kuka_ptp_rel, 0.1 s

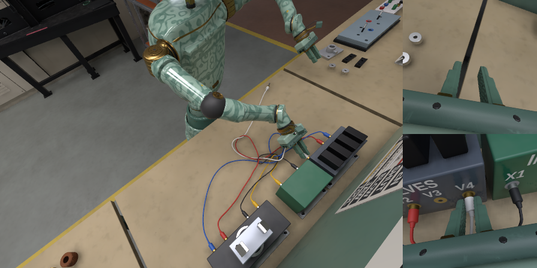R joints 91 14 -118 68 50 -65 -57, 704 -142 858, 77 -18 -62, -23 -97 -1, 14. L joints 108 76 -121 119 43 -43 -101, 547 352 951, 76 -10 -64, -13 -99 0, 28. Torso joints 306. Base. Camera 666 -606 1596, -45 35 -82, 78 60 -17

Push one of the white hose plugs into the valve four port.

R: PTP_REL {A1 0.04, A2 0.13, A3 0.01, A4 0.23, A5 0.10, A6 -0.18, A7 0.08}
R: GRIP(28.4)
